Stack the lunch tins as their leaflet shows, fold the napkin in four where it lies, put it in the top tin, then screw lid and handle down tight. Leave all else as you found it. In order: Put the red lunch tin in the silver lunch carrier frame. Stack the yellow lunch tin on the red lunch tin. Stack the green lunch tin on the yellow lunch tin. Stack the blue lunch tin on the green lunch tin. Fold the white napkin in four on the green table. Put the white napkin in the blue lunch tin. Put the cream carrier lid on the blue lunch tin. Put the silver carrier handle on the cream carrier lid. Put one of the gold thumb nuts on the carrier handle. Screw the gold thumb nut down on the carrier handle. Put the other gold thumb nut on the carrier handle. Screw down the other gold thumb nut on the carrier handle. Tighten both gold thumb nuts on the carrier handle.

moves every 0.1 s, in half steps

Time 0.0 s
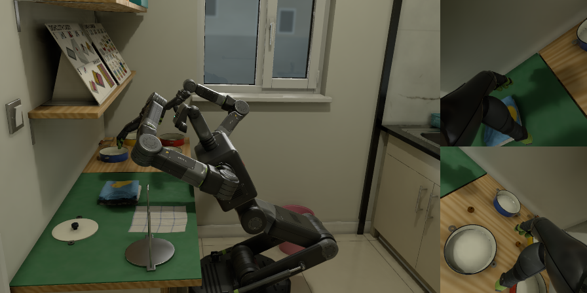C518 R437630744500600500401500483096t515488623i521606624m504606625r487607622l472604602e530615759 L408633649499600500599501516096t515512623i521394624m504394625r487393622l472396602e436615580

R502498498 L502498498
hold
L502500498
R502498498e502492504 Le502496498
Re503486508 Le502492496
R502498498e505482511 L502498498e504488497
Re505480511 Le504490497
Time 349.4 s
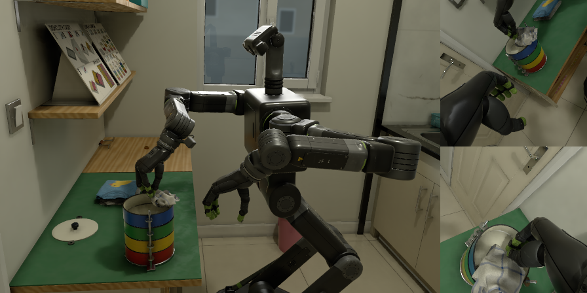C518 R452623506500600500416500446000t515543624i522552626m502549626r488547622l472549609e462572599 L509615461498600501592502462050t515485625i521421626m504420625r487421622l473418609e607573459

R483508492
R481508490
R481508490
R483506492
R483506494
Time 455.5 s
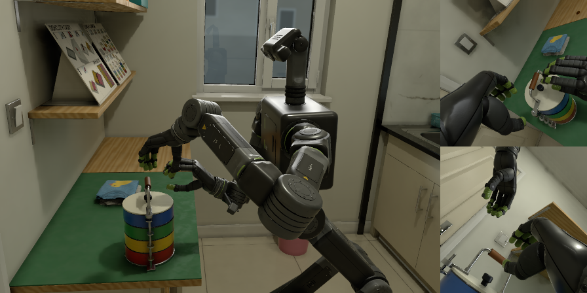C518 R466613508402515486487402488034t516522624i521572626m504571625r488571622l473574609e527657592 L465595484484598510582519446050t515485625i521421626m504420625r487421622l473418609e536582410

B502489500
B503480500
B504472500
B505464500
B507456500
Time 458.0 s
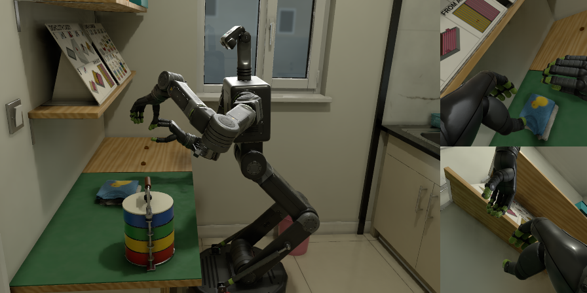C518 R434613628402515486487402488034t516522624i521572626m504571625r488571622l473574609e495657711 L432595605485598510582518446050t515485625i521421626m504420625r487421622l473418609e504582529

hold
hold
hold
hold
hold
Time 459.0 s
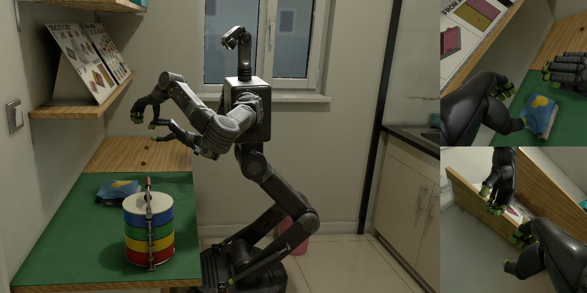C518 R433612630403519484484402486034t516522624i521572626m504571625r488571622l473574609e495657713 L432595604484598510582519446050t515485625i521421626m504420625r487421622l473418609e504582529

R479482538506488481500
R474476547509484475500
R471472553509482473500
R469470555509480473500e452480549
R469474557510482471500
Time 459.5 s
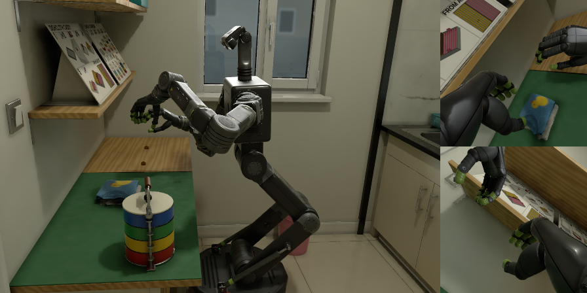C518 R427607640412539474467409476034t516522624i521572626m504571625r488571622l473574609e490655723 L432595604484598510582519446050t515485625i521421626m504420625r487421622l473418609e504582529

R470474563512482469500
R472472569510484469500e427448568
R473470577510486469500
R474472585510490471500
R479474592507494473500
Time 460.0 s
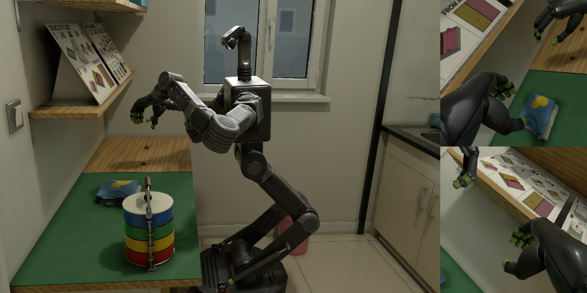C518 R420601658429563468448423463034t516522624i521572626m504571625r488572622l473574609e473642741 L432595604484598510582519446050t515485625i521421626m504420625r487421622l473418609e504582529

R483476595505500474500
R486476595505502478500
R491478594504504480500
R491478592504506480500
R491478590504508482500
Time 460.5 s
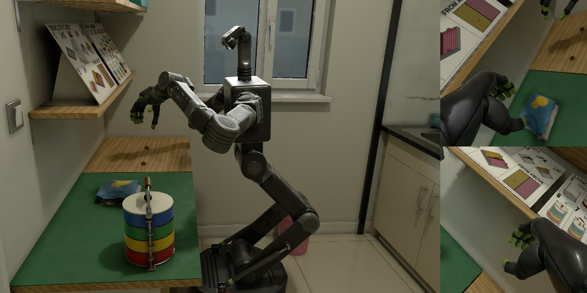C518 R417596682442577472434436461034t516522624i521572626m504571625r488572622l473574609e472629762 L432595604484598510582519446050t515485625i521421626m504420625r487421622l473418609e504582529

R489482589504510482500
R491486590504510484500
R491486592504508484500
R493486592504508484500
R491484588504508486500
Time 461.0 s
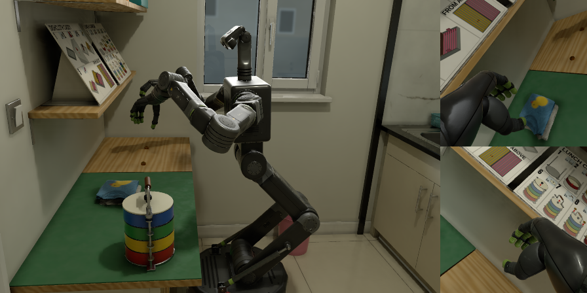C518 R415592708453586480422448465034t516522624i521572626m504571625r488572622l473574609e480618777 L432595604484598510582519446050t515485625i521421626m504420625r487421622l473418609e504582529

R490486579504508486500
R493488558503506490500
R498492536503504494500
R498496516
R500498504
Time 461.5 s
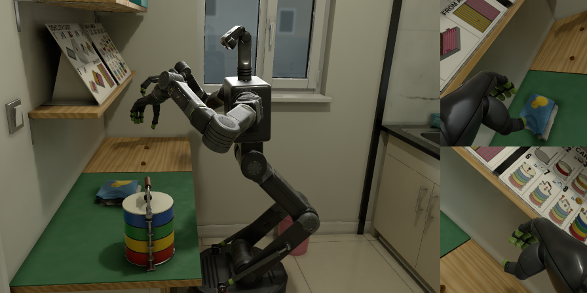C518 R414590719457589483418454467034t516522624i521572626m504571625r488572622l473574609e485612784 L432595604484598510582519446050t515485625i521421626m504420625r487421622l473418609e504582529

hold
hold
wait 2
R501508508500504496500
R500522518501506494500
R500544530503510490500
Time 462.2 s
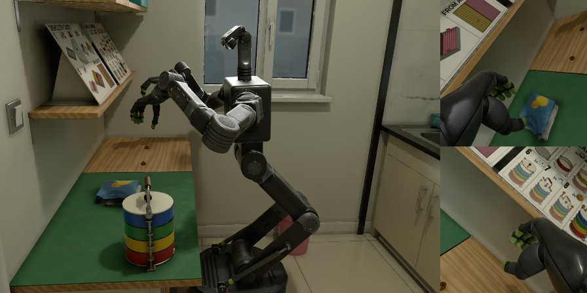C518 R414593721459590484416456469034t516522624i521572626m504571625r488572622l473574609e487613784 L432595604484598510582519446050t515485625i521421626m504420625r487421622l473418609e504582529

R499560540503516488500
R496572552504520484500
R493576558504520482500
R493582560504522480500
R495582558504522482500
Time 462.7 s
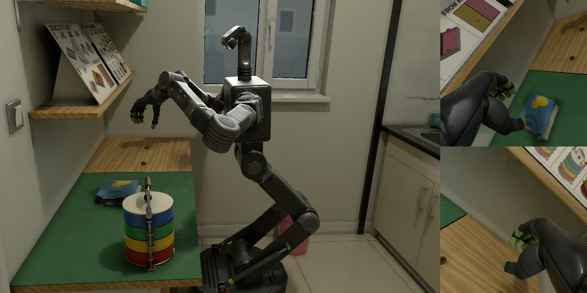C518 R413611734470595493407469482034t516522624i521572626m504571625r488572622l473574609e497617786 L432595604484598510582519446050t515485625i521421626m504420625r487421622l473418609e504582529

R493584556504522482500
R492586553504520482500
R486584551502518482500
R480582550502518484500
R476582549502516486500
